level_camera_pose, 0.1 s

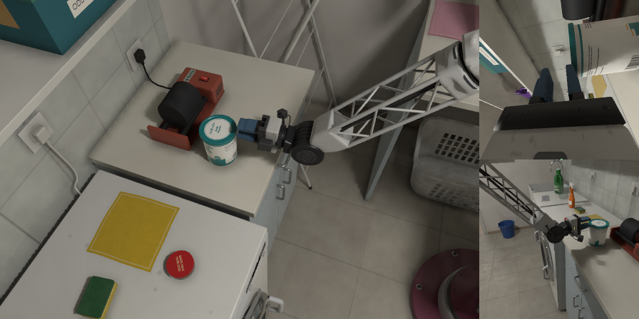R -44 807 661, -96 -5 27, -5 100 1, 25. Camera 957, -5 82 57, 100 6 0
R489702415404495527495600501025

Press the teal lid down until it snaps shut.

R488698416404510527510599497003
